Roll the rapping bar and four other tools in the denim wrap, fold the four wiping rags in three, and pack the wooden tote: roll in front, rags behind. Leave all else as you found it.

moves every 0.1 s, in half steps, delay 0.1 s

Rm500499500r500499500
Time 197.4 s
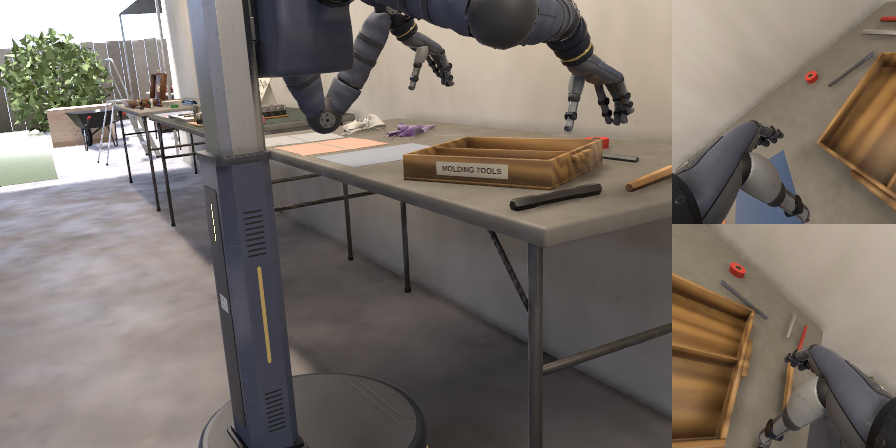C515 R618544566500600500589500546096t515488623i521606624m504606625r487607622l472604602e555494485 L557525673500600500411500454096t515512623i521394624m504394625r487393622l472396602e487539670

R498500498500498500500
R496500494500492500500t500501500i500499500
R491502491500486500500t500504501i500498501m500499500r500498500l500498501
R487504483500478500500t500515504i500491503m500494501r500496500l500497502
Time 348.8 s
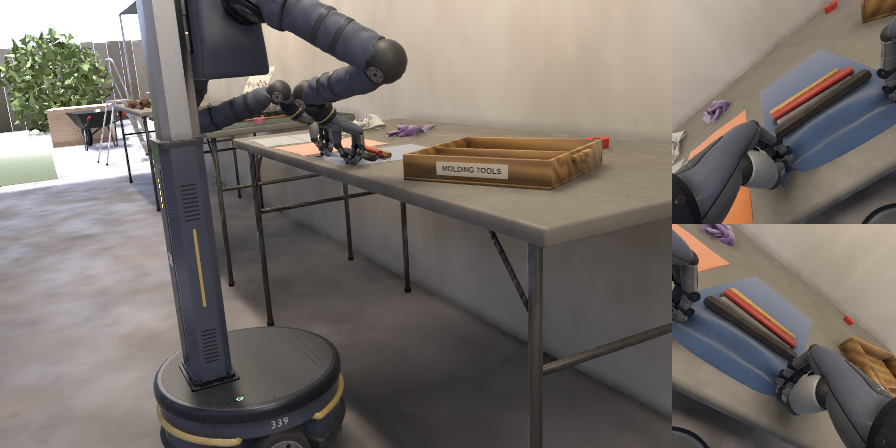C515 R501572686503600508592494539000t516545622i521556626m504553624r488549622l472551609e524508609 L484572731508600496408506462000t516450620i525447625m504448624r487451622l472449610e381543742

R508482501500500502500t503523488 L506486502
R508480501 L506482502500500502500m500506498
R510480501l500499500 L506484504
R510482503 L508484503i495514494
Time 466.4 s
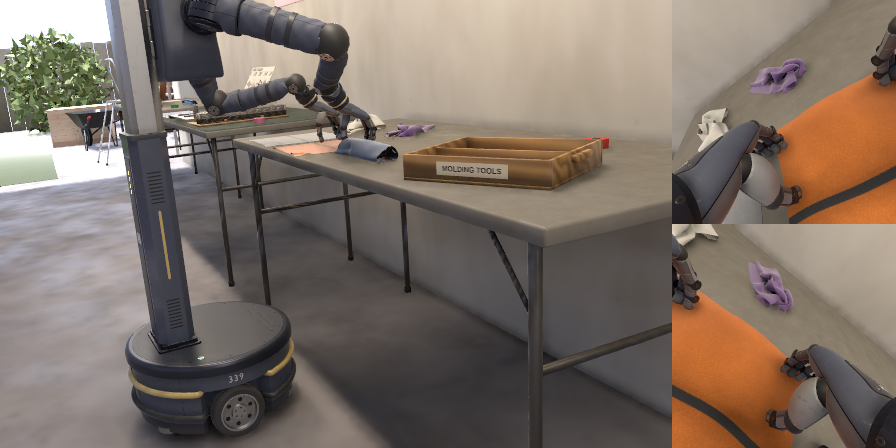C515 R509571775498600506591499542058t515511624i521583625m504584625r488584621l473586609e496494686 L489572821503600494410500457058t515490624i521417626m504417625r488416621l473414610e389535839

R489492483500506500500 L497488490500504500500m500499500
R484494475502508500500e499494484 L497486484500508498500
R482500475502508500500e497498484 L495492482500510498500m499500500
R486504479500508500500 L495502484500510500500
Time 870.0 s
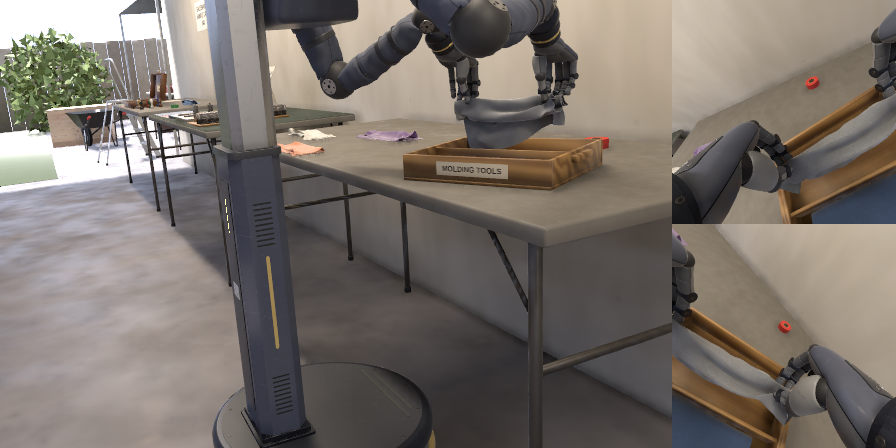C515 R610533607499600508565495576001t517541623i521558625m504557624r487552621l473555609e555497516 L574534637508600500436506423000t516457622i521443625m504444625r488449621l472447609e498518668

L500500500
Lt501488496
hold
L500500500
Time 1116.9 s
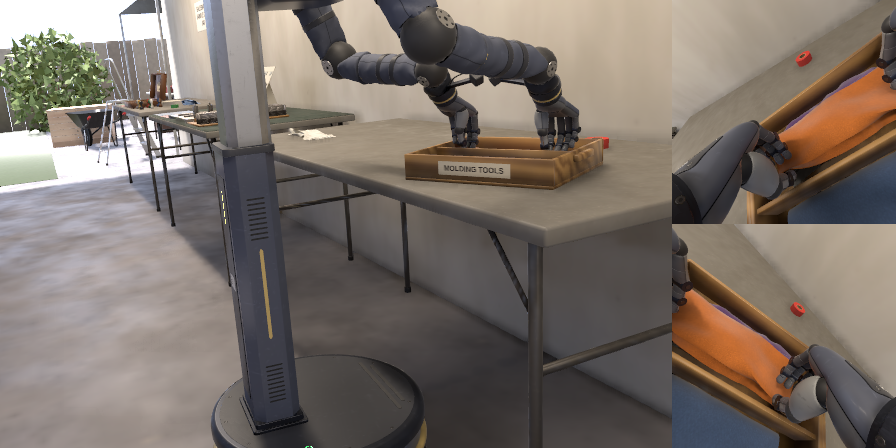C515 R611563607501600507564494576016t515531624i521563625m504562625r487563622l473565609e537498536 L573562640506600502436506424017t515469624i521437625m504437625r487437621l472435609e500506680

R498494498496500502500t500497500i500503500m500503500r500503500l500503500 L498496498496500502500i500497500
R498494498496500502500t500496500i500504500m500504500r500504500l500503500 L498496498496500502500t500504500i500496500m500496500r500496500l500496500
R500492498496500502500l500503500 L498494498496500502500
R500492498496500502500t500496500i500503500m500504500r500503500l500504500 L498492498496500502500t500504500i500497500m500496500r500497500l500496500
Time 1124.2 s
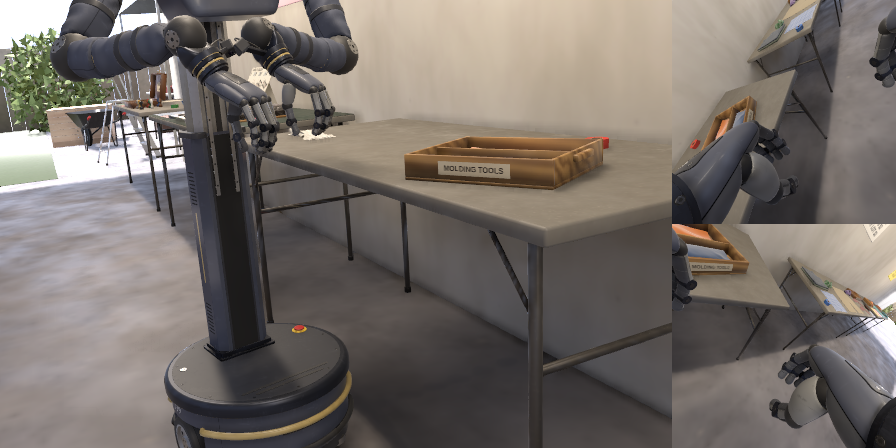C515 R456539543501600503591500458032t515524624i521571625m504570625r487571622l473573609e367494587 L477538589498600497409500542032t515477624i521430625m504430625r487429621l473427609e500503666

B425500499
B424500500
B423500500
B423500499
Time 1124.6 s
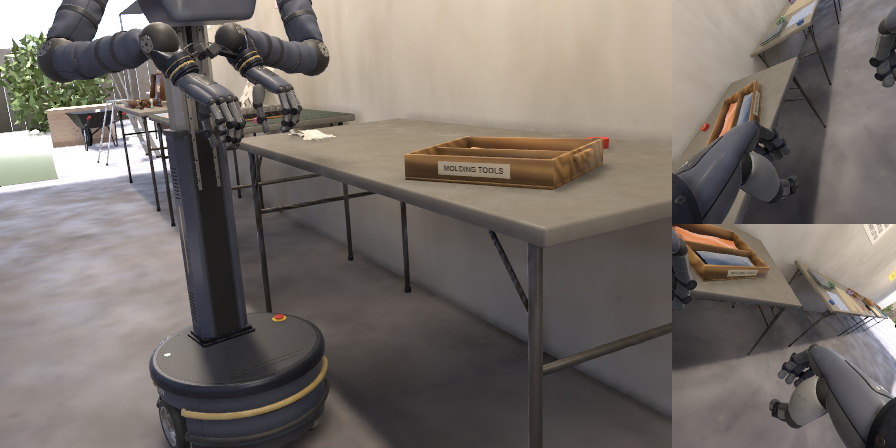C515 R437539570501600503591500458032t515524624i521571625m504570625r487571622l473573609e349494614 L459538615498600497410500543032t515477624i521430625m504430625r487429621l473427609e482503692

B424500499
B424500499
B425500500
B426500500
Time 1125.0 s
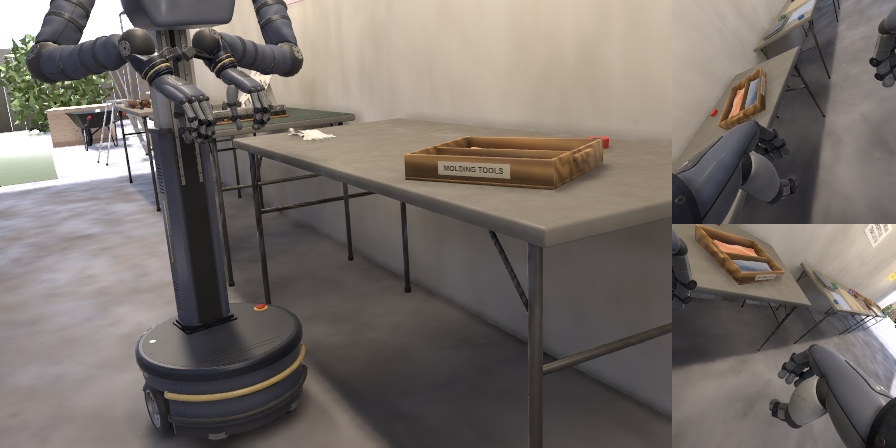C515 R419539596501600503591500458032t515524624i521571625m504570625r487571622l473573609e330494641 L440538642498600497410500543032t515477624i521430625m504430625r487429621l473427609e463503719

B428500500
B430500499
B432500499
B435500499
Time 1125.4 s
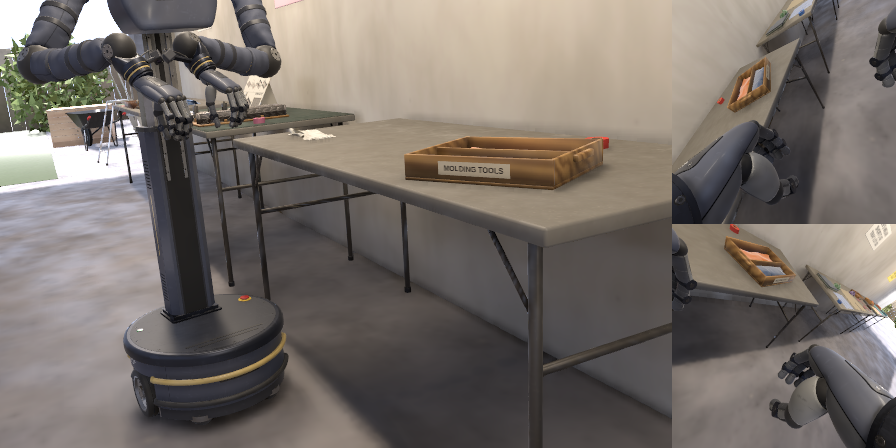C515 R401539622501600503591500458032t515524624i521571625m504570625r487571622l473573609e312494666 L423538667498600497410500543032t515477624i521430625m504430625r487429621l473427609e446503744

B438500500
B441500500
B444500500
B447500499
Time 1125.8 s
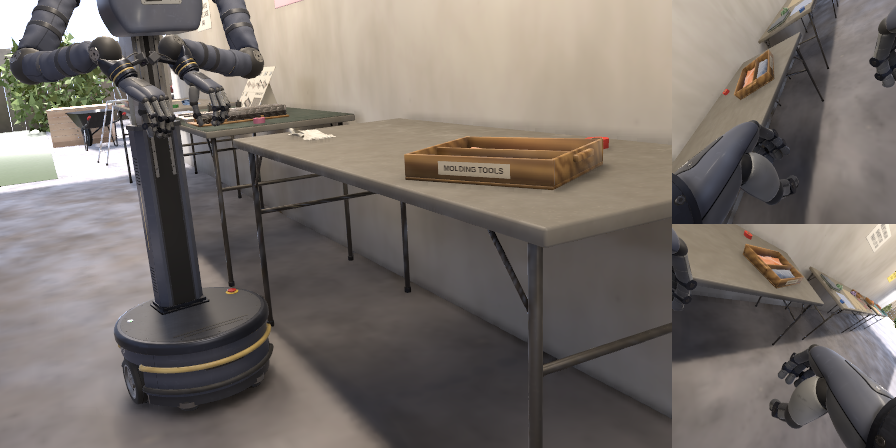C515 R386539643501600503591500458032t515524624i521571625m504570625r487571622l473573609e297494689 L408538689498600497410500543032t515477624i521430625m504430625r487429621l473427609e431503766

B451500499
B456500500
B460500500
B464500500
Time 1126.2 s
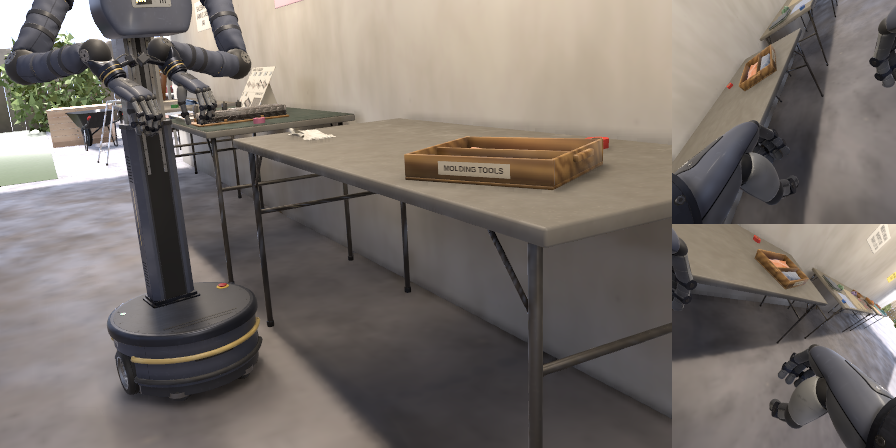C515 R375538660502600503590500457032t515524624i521571625m504570625r487571622l473573609e285494706 L396538706499600497410500543032t515477624i521430625m504430625r487429621l473427609e419503784

L502500498 B469500500
B474500500
B479500500
B484500500
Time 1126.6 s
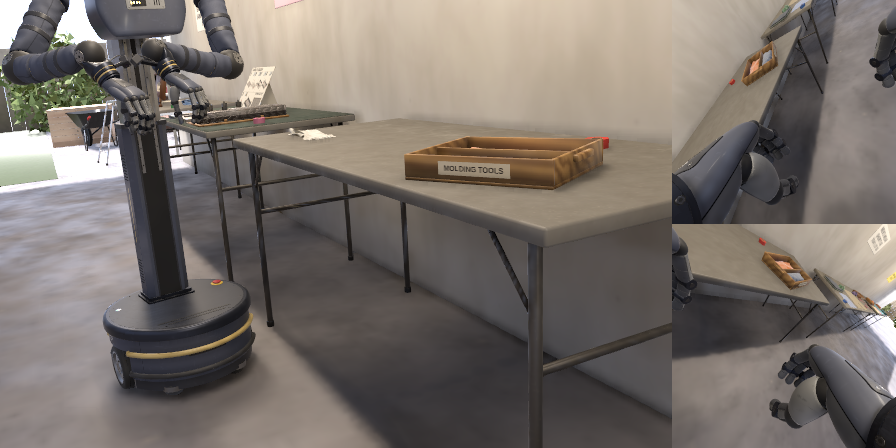C515 R367538671502600503590500457032t515524624i521571625m504570625r487571622l473573609e277494717 L389538716499600497410500543032t515477624i521430625m504430625r487429621l473427609e411503795

B489500500
B494500500
B498500501
B500500507
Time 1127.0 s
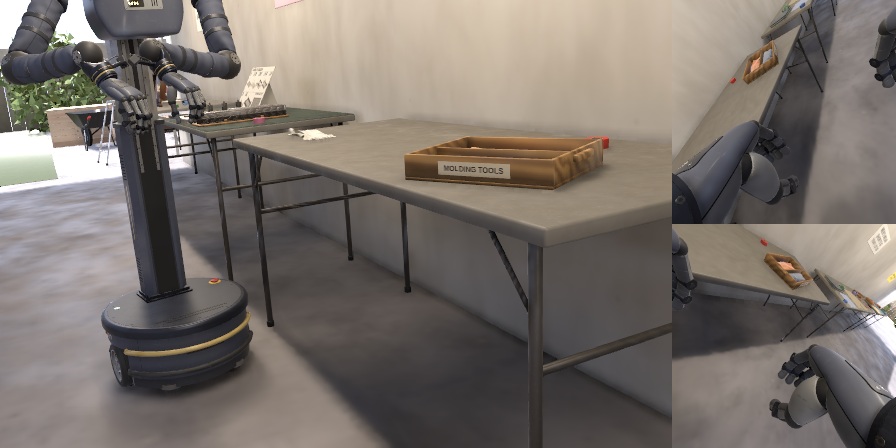C515 R365538674502600503590500457032t515524624i521571625m504570625r487571622l473573609e274494722 L387538720498600497410500543032t515477624i521430625m504430625r487429621l473427609e408503799

B501500515
B501500523
L502500502 B500500530
R502498502 B500500538
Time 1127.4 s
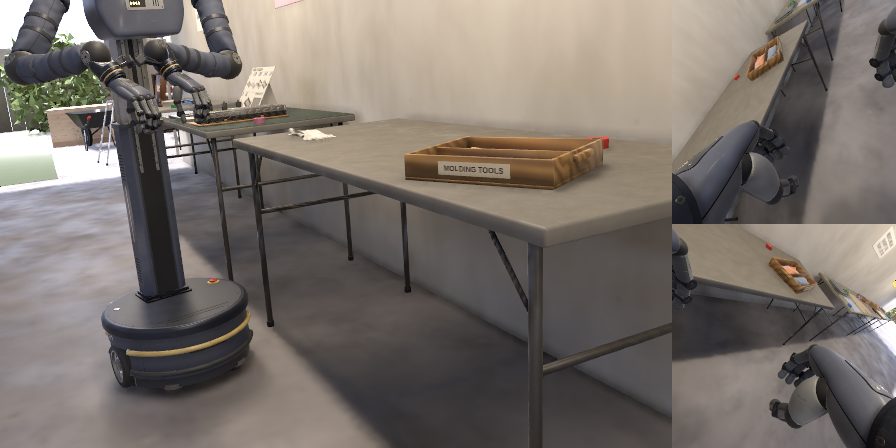C515 R372539675501600504592500462032t515524624i521571625m504570625r487571622l473573609e278494720 L391538722499600497408500539032t515477624i521430625m504430625r487429621l473427609e409503802

R502498502 B500500545
L502500502 B500500551
L502500502500498500500 B500500557
R502500502 B500500562
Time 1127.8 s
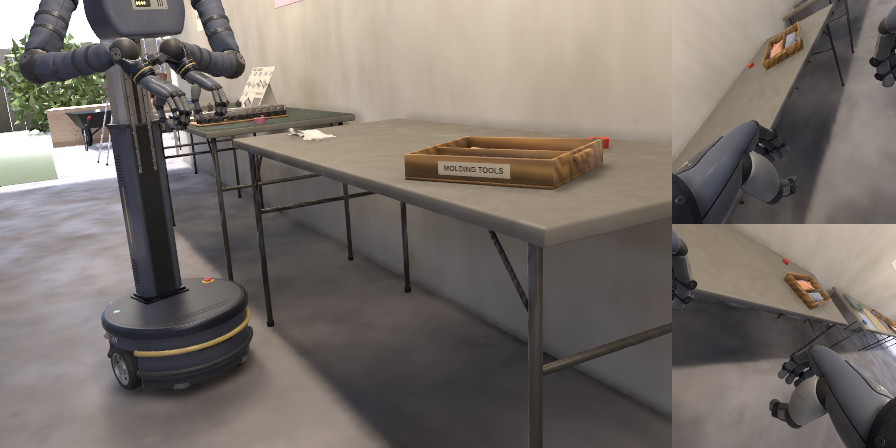C515 R391539682501600504597500475032t515524624i521571625m504570625r487571622l473573609e291494713 L404538731499600497403500526032t515477624i521430625m504430625r487429621l473427609e410503812

B500500568
B500500572
B500500576
B500500579
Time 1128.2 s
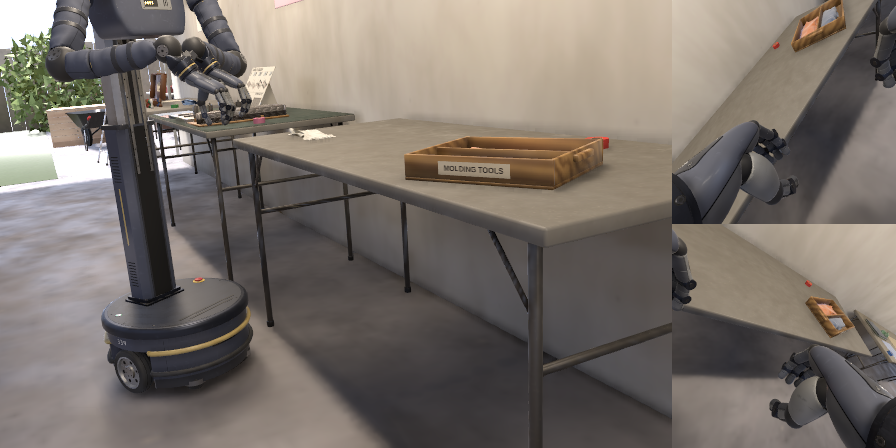C515 R417539697500600504600500495032t515524624i521571625m504570625r487571622l473573609e312494707 L420538748500600497400500505032t515477624i521430625m504430625r487429621l473427609e409503827

B500500582
R500500502 L500500502 B500500584
B500500585
B500500586
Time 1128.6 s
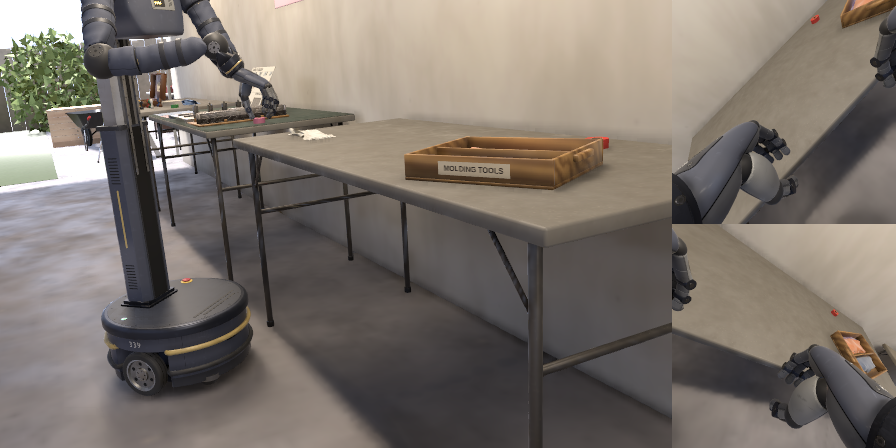C515 R444539722499600504598500519032t515524624i521571625m504570625r487571622l473573609e339494706 L434538771500600497402500480032t515477624i521430625m504430625r487429621l473427609e404503845

B500500585
B500500584
B500500583
B500500581
